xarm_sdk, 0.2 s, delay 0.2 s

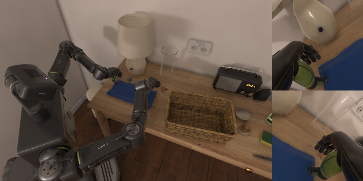R 611 166 66, 19 15 -97, 76 60 24, 44, tips 15 17 124, 21 77 125, 4 77 125, -12 77 122, -27 79 109. L 429 343 65, 17 16 -97, -71 -66 -23, 45, tips 15 -17 124, 21 -76 125, 4 -77 125, -13 -77 122, -27 -78 109. Camera 263 -506 863, 23 64 -73, 93 -36 -3
right.set_servo_cartesian([611.0, 165.8, 66.0, 166.0, 0.2, 128.2])
right.set_gripper_position(393)
right.move_thumb(15.2, 17.3, 124.4)
right.move_index(21.1, 76.5, 125.4)
right.move_middle(4.1, 76.8, 125.3)
right.move_ring(-12.4, 76.7, 121.9)
right.move_little(-27.3, 78.5, 109.5)
left.set_servo_cartesian([429.4, 342.9, 64.9, -166.5, -0.1, -47.2])
left.set_gripper_position(397)
left.move_thumb(15.2, -16.9, 124.5)
left.move_index(21.3, -76.5, 125.3)
left.move_middle(4.1, -76.9, 124.9)
left.move_ring(-12.5, -77.0, 121.7)
left.move_little(-27.2, -78.4, 109.4)

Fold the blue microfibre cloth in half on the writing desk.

right.set_servo_cartesian([611.5, 166.4, 65.7, 167.0, 0.1, 128.3])
right.set_gripper_position(338)
right.move_thumb(15.2, 22.3, 124.4)
right.move_index(21.1, 71.5, 125.4)
right.move_middle(4.1, 71.8, 125.3)
right.move_ring(-12.4, 71.8, 121.9)
right.move_little(-27.3, 74.5, 109.5)
left.set_servo_cartesian([430.1, 342.7, 64.6, -167.1, -0.2, -47.2])
left.set_gripper_position(340)
left.move_thumb(15.2, -22.9, 124.5)
left.move_index(21.3, -71.5, 125.3)
left.move_middle(4.1, -72.9, 124.9)
left.move_ring(-12.5, -72.0, 121.7)
left.move_little(-27.2, -74.4, 109.4)
